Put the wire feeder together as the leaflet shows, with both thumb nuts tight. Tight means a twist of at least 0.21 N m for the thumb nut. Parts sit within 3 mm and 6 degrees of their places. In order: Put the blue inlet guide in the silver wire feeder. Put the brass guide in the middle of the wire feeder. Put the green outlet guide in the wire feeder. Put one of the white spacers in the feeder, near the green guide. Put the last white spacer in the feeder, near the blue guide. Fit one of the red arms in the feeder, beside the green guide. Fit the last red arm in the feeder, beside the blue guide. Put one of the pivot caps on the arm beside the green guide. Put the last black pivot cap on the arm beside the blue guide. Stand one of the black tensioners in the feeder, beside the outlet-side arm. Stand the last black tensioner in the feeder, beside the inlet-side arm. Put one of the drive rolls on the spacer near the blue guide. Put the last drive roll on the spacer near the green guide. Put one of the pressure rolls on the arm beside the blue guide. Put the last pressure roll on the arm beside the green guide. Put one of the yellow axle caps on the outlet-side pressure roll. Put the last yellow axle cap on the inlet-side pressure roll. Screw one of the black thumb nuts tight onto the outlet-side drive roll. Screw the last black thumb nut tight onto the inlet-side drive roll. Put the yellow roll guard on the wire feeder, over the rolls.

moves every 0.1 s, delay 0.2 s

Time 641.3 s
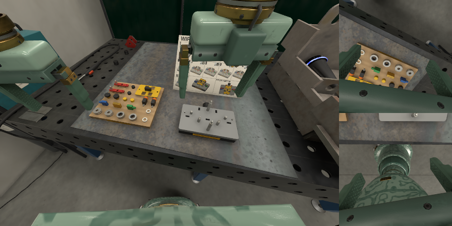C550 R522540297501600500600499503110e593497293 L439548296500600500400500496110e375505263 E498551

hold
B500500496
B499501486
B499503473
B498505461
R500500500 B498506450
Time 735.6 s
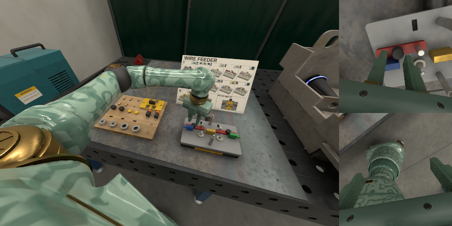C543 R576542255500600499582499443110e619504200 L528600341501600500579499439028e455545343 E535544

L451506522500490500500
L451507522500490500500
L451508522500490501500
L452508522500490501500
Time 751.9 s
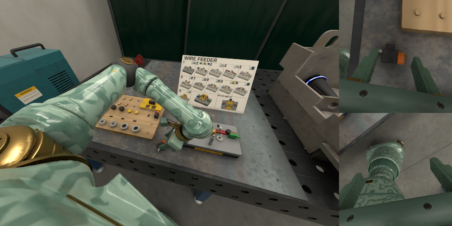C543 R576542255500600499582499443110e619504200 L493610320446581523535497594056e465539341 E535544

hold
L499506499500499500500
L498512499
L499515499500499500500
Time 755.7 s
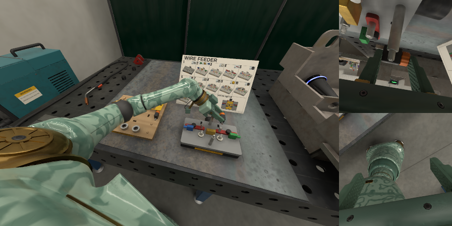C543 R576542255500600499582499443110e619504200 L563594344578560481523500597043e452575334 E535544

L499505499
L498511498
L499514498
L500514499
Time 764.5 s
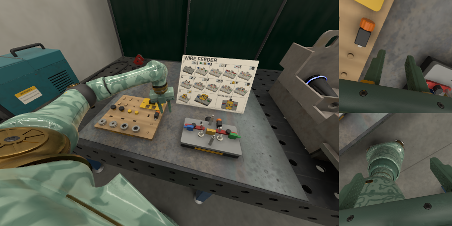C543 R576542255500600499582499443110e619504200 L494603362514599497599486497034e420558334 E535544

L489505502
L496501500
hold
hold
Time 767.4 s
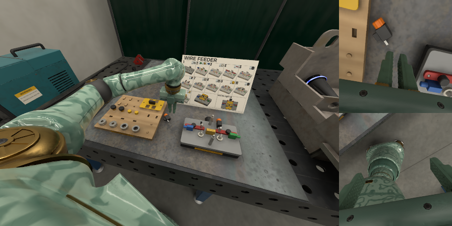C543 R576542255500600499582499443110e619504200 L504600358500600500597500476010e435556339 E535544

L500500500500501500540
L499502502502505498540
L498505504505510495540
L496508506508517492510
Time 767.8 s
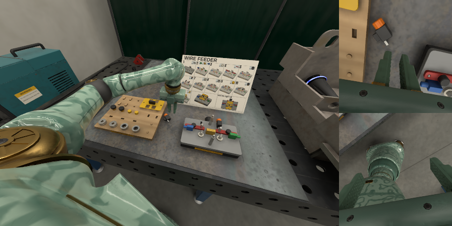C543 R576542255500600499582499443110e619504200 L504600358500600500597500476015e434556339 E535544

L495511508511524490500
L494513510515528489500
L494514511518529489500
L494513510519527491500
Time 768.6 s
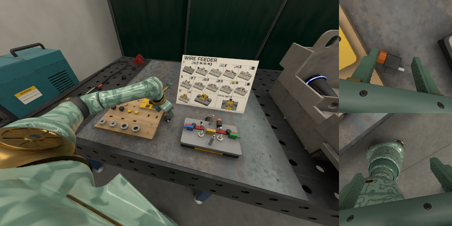C543 R576542255500600499582499443110e619504200 L500610366535590527557503418056e414567328 E535544

hold
hold
hold
hold
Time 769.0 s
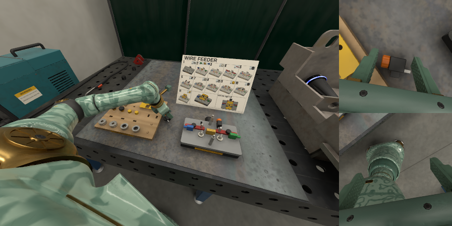C543 R576542255500600499582499443110e619504200 L500611367540586531550508414056e410568325 E535544

hold
L499500500
hold
hold
L500500500
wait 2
L500505500500501500500
L500512500500502500500
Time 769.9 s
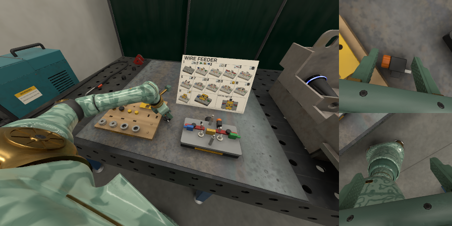C543 R576542255500600499582499443110e619504200 L500612367540587531551507414056e410568325 E535544

L500514499
L500513499
L500508500
hold
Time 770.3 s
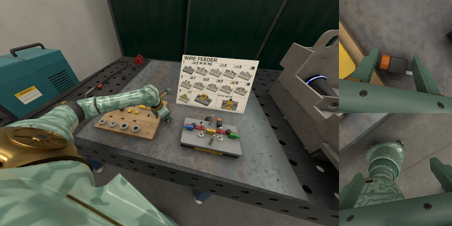C543 R576542255500600499582499443110e619504200 L500617367540587530549507413056e410569324 E535544

hold
L499499499501500500478
hold
L500499500
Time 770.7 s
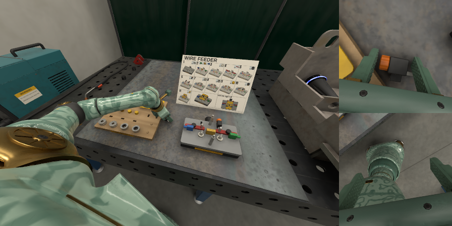C543 R576542255500600499582499443110e619504200 L500618367540586530549508413056e410570324 E535544

hold
hold
hold
Le501506497
Le504517492
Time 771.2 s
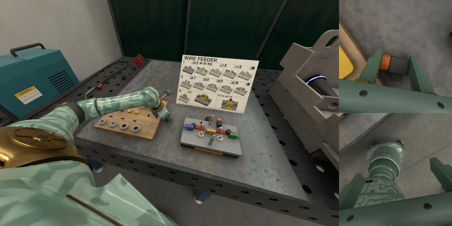C543 R576542255500600499582499443110e619504200 L500618367540586531549508413043e410570324 E535544

Le507526489
L500500500500500500500e509529486
Le513531485
Le516532483
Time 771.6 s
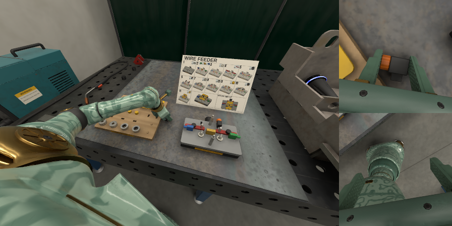C543 R576542255500600499582499443110e619504200 L500618367540586531549508413043e411577321 E535544

L501500499500500500500e520532482
Le524531481
Le528530480
L500498499e525524484
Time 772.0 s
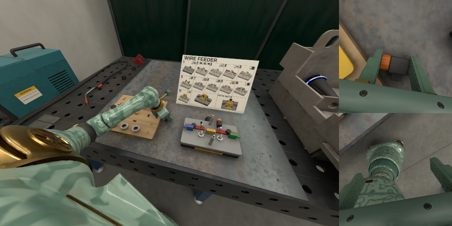C543 R576541255500600499582499443110e619504200 L500618367541586530549507413043e418590314 E535544

L500493499e515511494
L500489497500502501500
L499485490500505501500
L498486477499511501500
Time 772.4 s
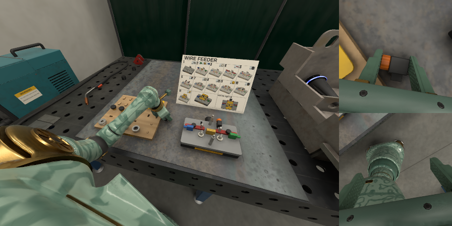C543 R576542255500600499582499443110e619504200 L500617367541586530549507413043e427600308 E535544

L497493460498520503500e481494497
L495500446498527503500e477496490
L494503440498530501500e477500484
L494504440498530500500e481503481
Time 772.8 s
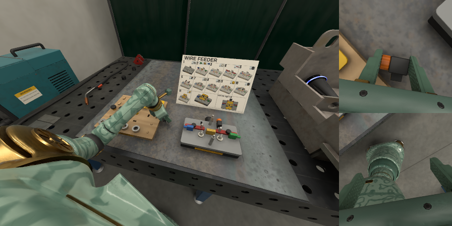C543 R576542255500600499582499443110e619504200 L499612357543588523533508406043e422597308 E535544

L495503442498530499500e485504480
L496502447498527498500e502517471
L497502460499520498500e523529463
L498502475499512498500e525524470
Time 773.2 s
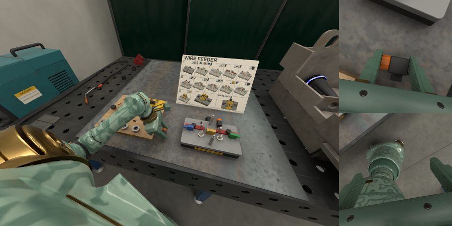C543 R576541255500600499582499443110e619504200 L496613331548588501489507401043e413598300 E535544

L500501489499506499500e513511486
L500500497
hold
hold
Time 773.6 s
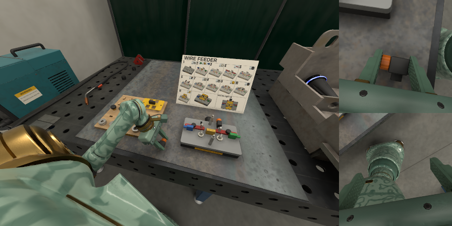C543 R576542255500600499582499443110e619504200 L495614320550586491470507405043e421607288 E535544

hold
L500504500e511507491
L500509500e520513482
L500508499e519511483
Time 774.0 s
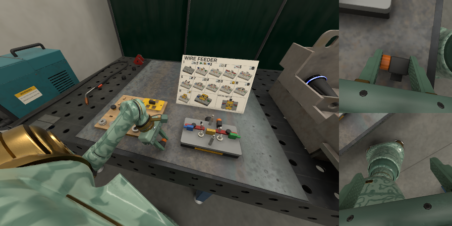C543 R576542255500600499582499443110e619504200 L495614319549586490469507405043e421607288 E535544

L500506499e515507487
L500505499e512505490
L500504500e511505492
L500502500
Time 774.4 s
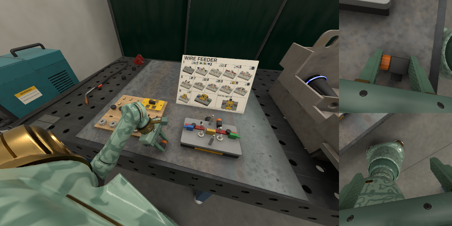C543 R576542255500600499582499443110e619504200 L495618319550586490469507405043e429612281 E535544

hold
hold
L500501500
L500501500500500501513
hold
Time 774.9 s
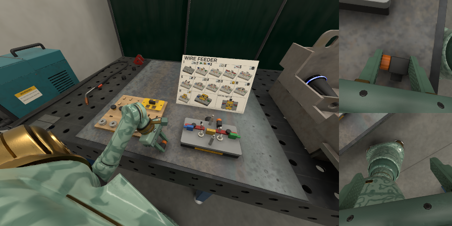C543 R576542255500600499582499443110e619504200 L495618319550586490469507405043e432613279 E535544

L500500500
hold
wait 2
L499498500
L499495500
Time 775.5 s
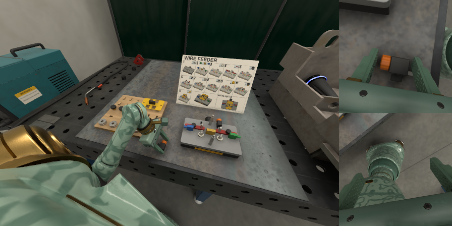C543 R576541255500600499582499443110e619504200 L495618319549587490469507405056e431613279 E535544

L500489499
L500484499499498501500
L500484500496489505500
L500486501493479509500e481480537
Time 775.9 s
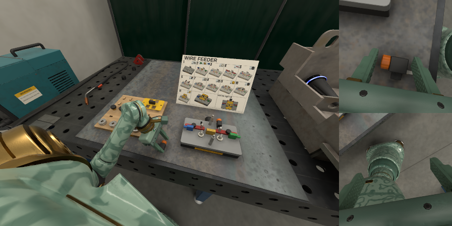C543 R576541255500600499582499443110e619504200 L495615319549587490470507405056e429612282 E535544

L499490501491473512500e479473542
L499495500490469513500e480467545
L499498500492467512500
L499499500493467512500
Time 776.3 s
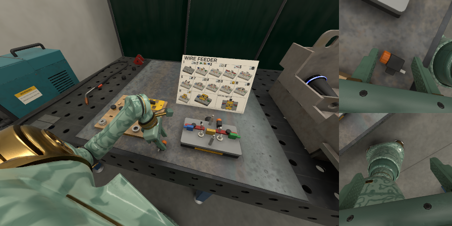C543 R576542255501600499582499443110e619504200 L495610319537593495502493400056e421603298 E535544

L499499500494466512500
L499500500496466511500e507474530
L499500500498466510500
L499499501500465510500
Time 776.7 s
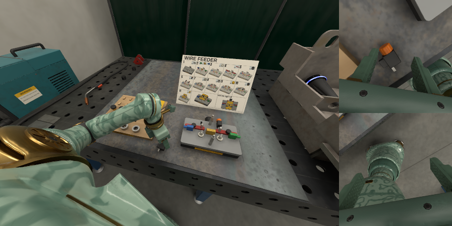C543 R576542255501600499582499443110e619504200 L495610319520598500553490416056e418588316 E535544

L499499501501465510500
L499499500502465510500e520477522
L499499500504465509500
L500499499505465508500
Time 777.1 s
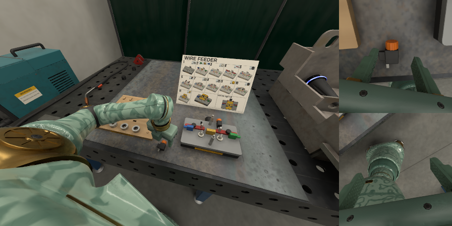C543 R576541255501600499582499443110e619504200 L494610320502600506589501454056e424577328 E535544

L500499499507466508500
L499499500509466508500
L499499500510466507500
L499498500511466506500
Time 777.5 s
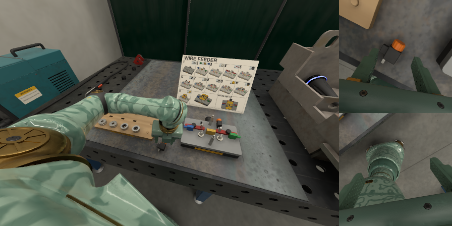C543 R576542255501600499582499443110e619504200 L494610320483598512599516506056e434566336 E535544

L500498500513467506500
L500498499515468506500
L500498499517468505500
L500499499517469505500
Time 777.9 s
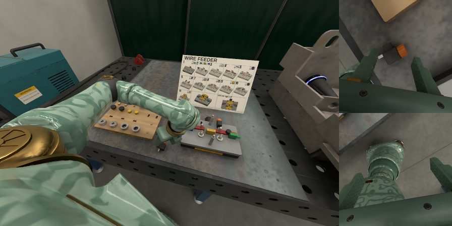C543 R576542255501600499582499443110e619504200 L494610320466592517580519556056e445554341 E535544

L500501500518472505500
L500503500518475504500e527487498
L499504499514480502500
L500503500509487501500
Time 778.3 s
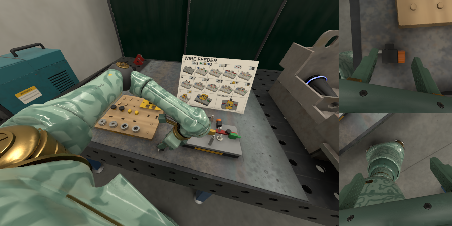C543 R576542255501600499582499443110e619504200 L493610320450583523546503589056e459543342 E535544

L500501500504494501500
L500500499
hold
hold
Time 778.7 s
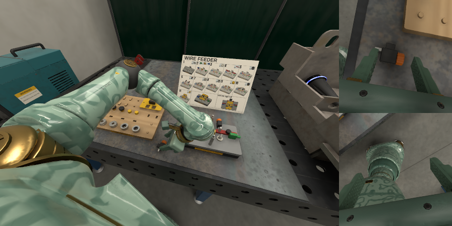C543 R576542255501600499582499443110e619504200 L493611320444579523530493595056e466541341 E535544

L498506499
L497512499
L498514499
L500512500
L500507500
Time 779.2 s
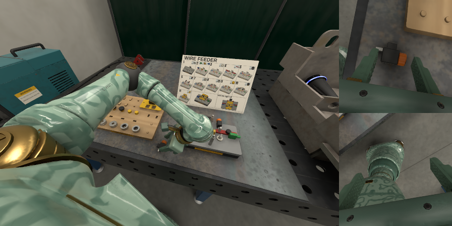C543 R576542255500600499582499443110e619504200 L493614320444580523530494595056e465543341 E535544

hold
L499500499
L500500499500500500478
hold
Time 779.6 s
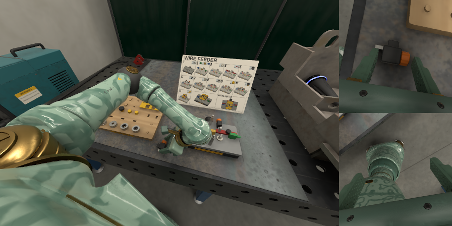C543 R576542255500600499582499443110e619504200 L493617320444580523531494595056e465546341 E535544

hold
hold
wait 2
L499487500
L501474501500500498500
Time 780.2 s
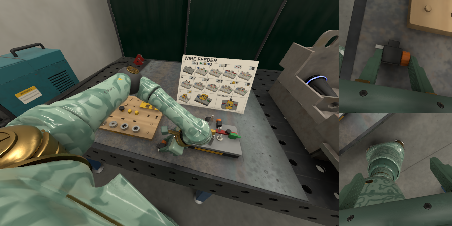C543 R576542255500600499582499443110e619504200 L493618320444580523531494595043e466546341 E535544

L508471504498499492500
L516474509495499486500e474493504
L526478515493500477500
L534481520491500469500
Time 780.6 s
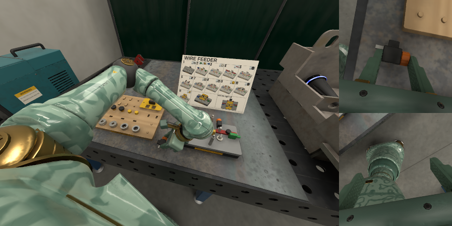C543 R576542255500600499582499443110e619504200 L493610320447581523530493595043e463539342 E535544

L537481523490500466500
L537480523490500465500
L538480523490500465500
L539482523490500465500
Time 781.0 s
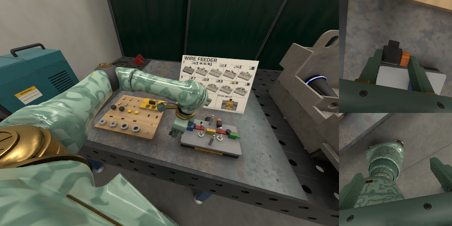C543 R576542255500600499582499443110e619504200 L509600328487599509527495596043e445545342 E535544

L540489522489500464500
L539496522489500464500
L536501522490499466500
L532504520491499469500e496539485
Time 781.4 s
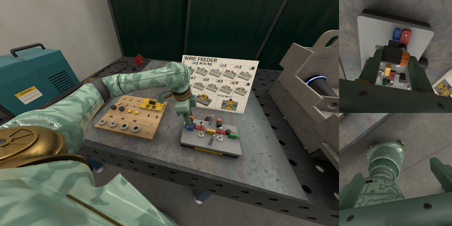C543 R576542255500600499582499443110e619504200 L526593338538592492525498597043e434557339 E535544

L524507515493499476500e501533486
L516509510496499484500
L508505504498499492500
hold
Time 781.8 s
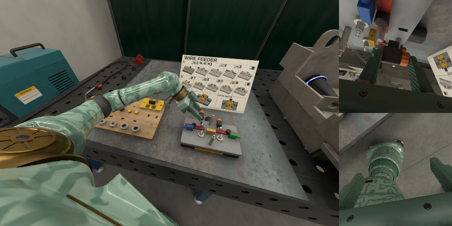C543 R576542255500600499582499443110e619504199 L539594347573565482524501597043e431571333 E535544

L500501499
hold
L500501500
L501505501
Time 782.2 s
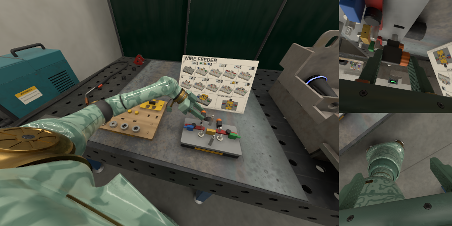C543 R576542255500600499582499443110e619504200 L541595348578560481523501597043e432574332 E535544

L502510501500501500500
L501514501
L501514500
L500510499
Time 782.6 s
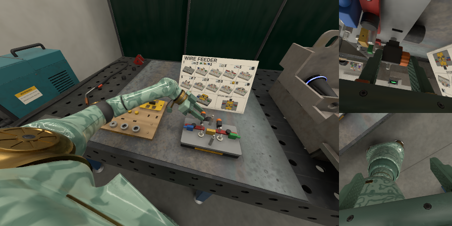C543 R576542255500600499582499443110e619504200 L542598349578560481524501597043e433576331 E535544

L500506499
L499504500
L499505499
L500505499
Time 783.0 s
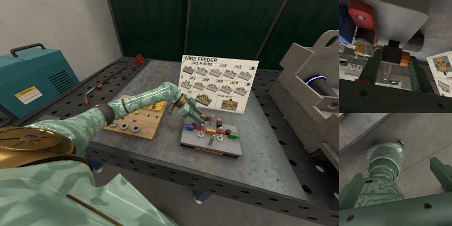C543 R576542255500600499582499443110e619504200 L542602349578560481524501597043e433578330 E535544

hold
hold
L500501499
L500503499
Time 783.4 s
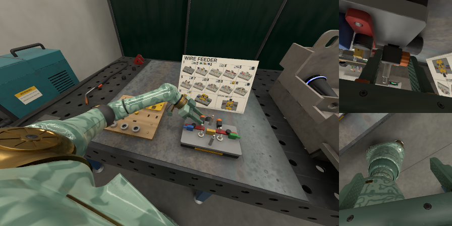C543 R576542255500600499582499443110e619504200 L542604349578560481524501597043e433578330 E535544

L500505499
L500504499
hold
hold
